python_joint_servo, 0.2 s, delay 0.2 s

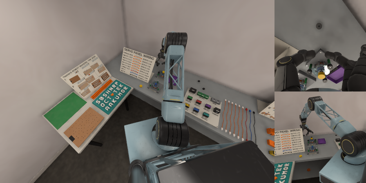R joints 21 61 -4 61 4 58 74, 863 -334 90, 0 0 -100, -16 -99 0, 27, tips 0 -26 158, 30 125 157, 0 24 160, -30 125 157. Torso joints 502. Base. Camera 10 186 872, 54 -13 -83, -24 -97 0
arm.servo_j([0.359, 1.065, -0.072, 1.069, 0.073, 1.013, 1.297])
arm.gripper.move(0.027)
arm.move_thumb(0.000, -0.026, 0.158)
arm.move_index(0.030, 0.125, 0.157)
arm.move_middle(0.000, 0.024, 0.160)
arm.move_ring(-0.030, 0.125, 0.157)
torso.move(0.502)
base.move(0.000, 0.000, 0.000)

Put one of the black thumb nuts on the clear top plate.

arm.servo_j([0.339, 1.275, -0.091, 0.686, 0.094, 1.182, 1.398])
arm.move_middle(0.000, 0.023, 0.160)
